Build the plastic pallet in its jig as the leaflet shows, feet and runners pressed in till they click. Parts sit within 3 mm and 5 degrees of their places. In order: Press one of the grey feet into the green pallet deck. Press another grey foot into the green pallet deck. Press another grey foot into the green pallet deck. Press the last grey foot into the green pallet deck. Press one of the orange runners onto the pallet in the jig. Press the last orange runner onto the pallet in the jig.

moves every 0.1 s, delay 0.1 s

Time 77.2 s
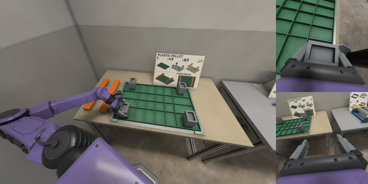C545 R631592214517539590599494484094e576507195 L479641338570571489484500401084e380583288 E534546

hold
hold
hold
L500501500
hold
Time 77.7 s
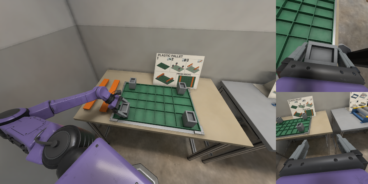C545 R631592214517539591599494484094e576507196 L479640338570571488484500401094e380583289 E534546

hold
hold
L498489500e498498496
L496476501500499500500e497497492
L491459504500497500500
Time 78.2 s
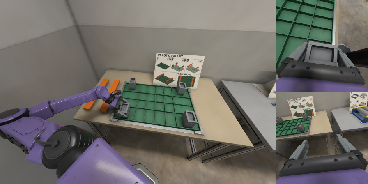C545 R631592214517539591599494484094e576507196 L479639338570571488484500401094e380583288 E534546

L485450508500494500500
L476454515500488500500
L469465522500482500500
L465480527500477499500
L462490530500476499497e496502472
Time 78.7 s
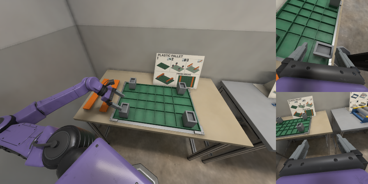C545 R631592214517539591599494484094e576507196 L469621345571571502502500400094e378584278 E534546

L462497530500475500500
L461499530500475500495
L461500530500475500500
L460500530500475500500
L460500530500475500500
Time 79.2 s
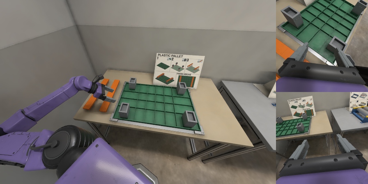C545 R631592214517539591599494484094e576507196 L453620357566570526537500407089e377585269 E534546

L460500529500475500500
L460500529500475500500
L459500529500475501496e500498494
L459501529500475501500e499495495
L459503528500475501500
